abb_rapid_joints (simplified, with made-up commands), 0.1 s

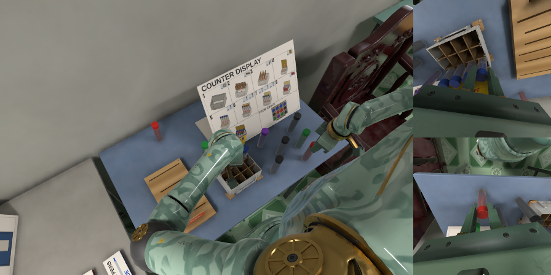R joints 24 57 -76 128 51 -87 85, 247 -221 110, 17 4 -99, -26 97 0, 24. L joints 42 31 -77 103 66 -92 65, 373 95 113, 16 -10 -98, 55 84 0, 24. Torso joints 455. Base. Camera 103 323 893, 43 -27 -86, -56 -83 -2
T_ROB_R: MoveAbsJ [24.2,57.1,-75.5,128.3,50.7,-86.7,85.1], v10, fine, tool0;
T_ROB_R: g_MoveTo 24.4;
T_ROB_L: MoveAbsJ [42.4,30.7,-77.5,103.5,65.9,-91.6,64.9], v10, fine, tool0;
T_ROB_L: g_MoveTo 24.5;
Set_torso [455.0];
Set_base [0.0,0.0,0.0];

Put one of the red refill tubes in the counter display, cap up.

T_ROB_R: MoveAbsJ [25.7,58.7,-74.3,133.2,55.0,-91.4,87.6], v200, fine, tool0;
T_ROB_R: g_MoveTo 0.2;
T_ROB_L: MoveAbsJ [42.3,30.8,-77.5,103.5,65.7,-91.3,64.8], v20, fine, tool0;
T_ROB_L: g_MoveTo 39.5;
Set_base [0.1,-0.1,0.0];
